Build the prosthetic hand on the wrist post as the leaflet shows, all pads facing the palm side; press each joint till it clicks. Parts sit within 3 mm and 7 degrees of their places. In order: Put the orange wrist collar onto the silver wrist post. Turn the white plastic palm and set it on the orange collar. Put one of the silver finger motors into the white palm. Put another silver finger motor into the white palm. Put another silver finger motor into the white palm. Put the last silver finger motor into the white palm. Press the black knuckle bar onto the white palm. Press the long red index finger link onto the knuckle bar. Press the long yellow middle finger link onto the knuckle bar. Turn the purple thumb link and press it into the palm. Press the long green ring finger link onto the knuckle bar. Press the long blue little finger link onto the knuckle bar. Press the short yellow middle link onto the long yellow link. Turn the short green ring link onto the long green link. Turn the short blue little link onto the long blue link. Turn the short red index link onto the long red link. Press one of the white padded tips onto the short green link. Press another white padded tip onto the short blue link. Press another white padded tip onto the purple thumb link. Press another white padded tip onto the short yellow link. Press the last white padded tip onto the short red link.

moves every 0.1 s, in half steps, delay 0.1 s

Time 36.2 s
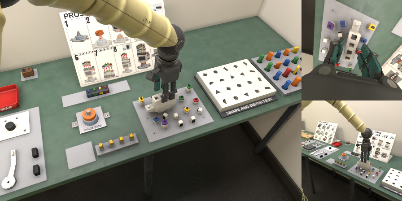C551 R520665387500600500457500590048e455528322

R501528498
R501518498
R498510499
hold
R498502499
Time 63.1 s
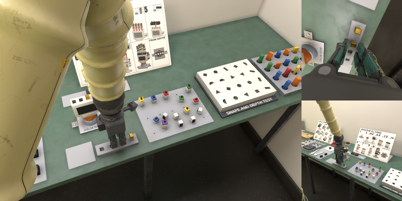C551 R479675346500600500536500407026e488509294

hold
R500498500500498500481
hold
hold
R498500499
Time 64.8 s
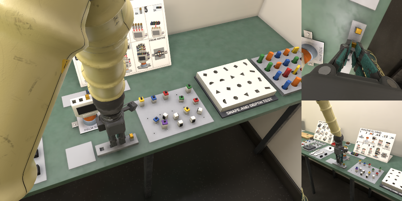C551 R479675346500600500537500407013e488509294

R498472499
R493444502e497468463
R484422509
R472410520
R460412528
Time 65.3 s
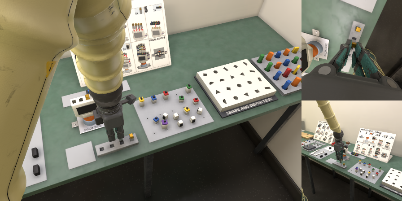C551 R477662347500600501537501407013e487501283

R451418535
R443426541
R434434546
R429440549
R426450552
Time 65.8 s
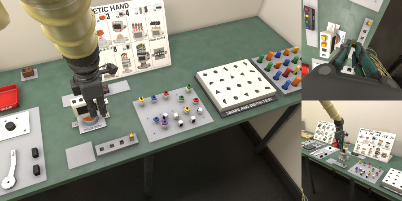C551 R462642358500600500537500407013e479494279

R426462552
R435486544
R449510535
R469526521
R486530510
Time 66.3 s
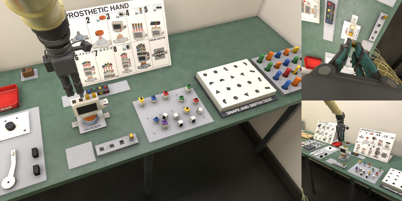C551 R445637369500600500537500407013e470496287

R497524503
R500516500
hold
hold
hold
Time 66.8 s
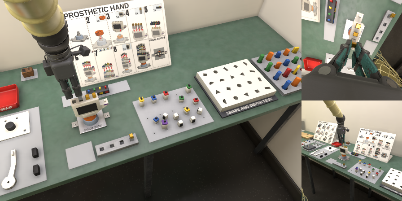C551 R444642370500600500537500407013e469498289

hold
R501500498
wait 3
R500502500
R500506500
R500510500
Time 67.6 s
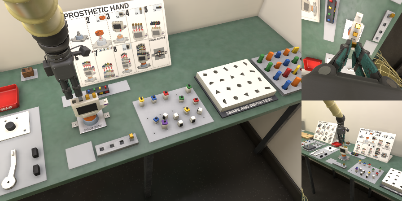C551 R445642370500600500537500407013e469498290

R498510499
R498508499
R498508499
R500508500
hold
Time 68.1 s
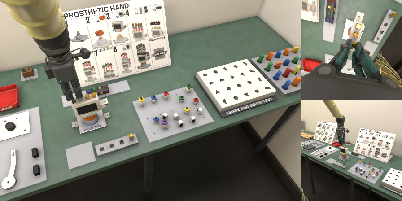C551 R445645370500600500537500407013e469499291

hold
hold
R500506500
R500514500
R500520500
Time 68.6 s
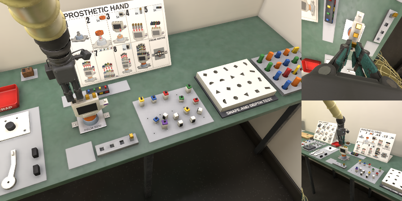C551 R445646370500600500537500407013e469500292

R498522499
R498518499
R500512500
R500506500
R498502499
